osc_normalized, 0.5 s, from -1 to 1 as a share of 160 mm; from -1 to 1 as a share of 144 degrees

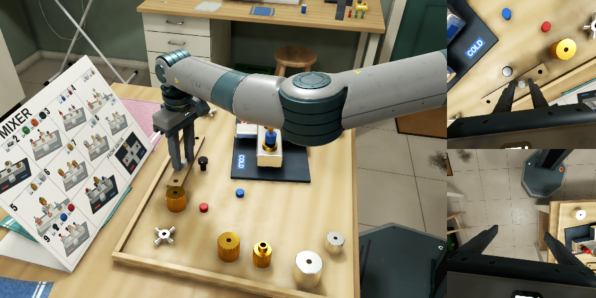R 476 -215 264, 0 0 -100, 0 100 0, 128. L 715 418 42, 0 0 -100, 21 98 0, 37. Base. Camera 300 1063 687, 33 -71 -63, -91 -42 0

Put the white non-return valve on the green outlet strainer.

[0.000, 0.000, 0.000, 0.000, 0.000, 0.000, -1.00, 0.008, -0.006, -0.017, 0.000, 0.001, 0.000, 0.80, 0.000, 0.000, 0.000]
